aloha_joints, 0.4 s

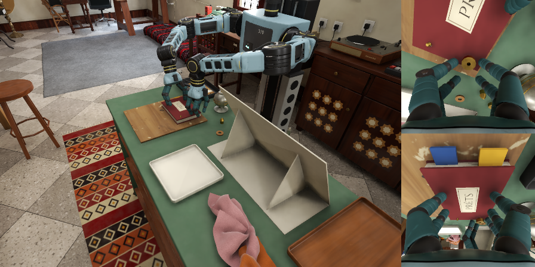R joints 85 26 -93 78 -77 66 46, 535 -21 57, -1 40 -91, -100 -3 0, 75, tips 18 -45 131, 19 45 131, -19 47 132, -19 -46 132. L joints 98 29 -108 93 -84 76 -92, 488 100 51, 0 0 -100, -90 -44 0, 34, tips 19 25 131, 19 -25 131, -19 -22 130, -19 22 131. Torso joints 624. Base. Camera 891 888 621, -37 -69 -62, -88 47 0
[1.711, 0.512, -1.877, 1.622, -1.461, 1.328, -1.610, 0.30, 0.019, 0.025, 0.131, 0.019, -0.025, 0.131, -0.019, -0.022, 0.130, -0.019, 0.022, 0.131, 1.482, 0.455, -1.617, 1.357, -1.344, 1.158, 0.803, 0.67, 0.018, -0.045, 0.131, 0.019, 0.045, 0.131, -0.019, 0.047, 0.132, -0.019, -0.046, 0.132, 0.624, 0.000, 0.000, 0.000]

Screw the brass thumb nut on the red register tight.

[1.730, 0.471, -1.893, 1.641, -1.446, 1.316, -0.403, 0.30, 0.019, 0.025, 0.131, 0.019, -0.024, 0.131, -0.019, -0.024, 0.131, -0.019, 0.024, 0.131, 1.471, 0.457, -1.620, 1.356, -1.350, 1.144, 0.797, 0.70, 0.019, -0.047, 0.131, 0.019, 0.047, 0.132, -0.019, 0.047, 0.131, -0.019, -0.046, 0.132, 0.623, 0.000, 0.000, 0.000]
